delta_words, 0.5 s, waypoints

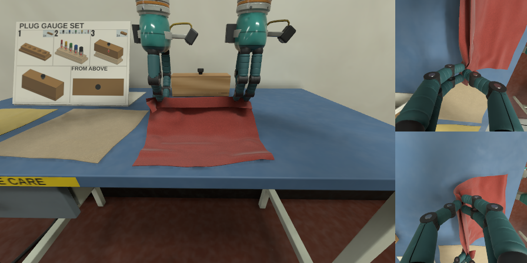R 100 94 356, -1 100 0, -1 0 -100, 0, tips 0 -8 146, 12 9 147, -12 7 147. L -86 95 358, -3 100 1, 0 1 -100, 0, tips 0 11 144, 12 -2 146, -12 -1 146. Base. Head 0 29. Camera 1044, 0 48 88, 100 0 0

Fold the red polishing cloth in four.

R right 1 down 7 away 22 tipaway 0 open 1t500523487i500483492m500483491 L down 6 away 21 tipaway 0 open 1t500481491i500513493m500515492 B500500500 E500500
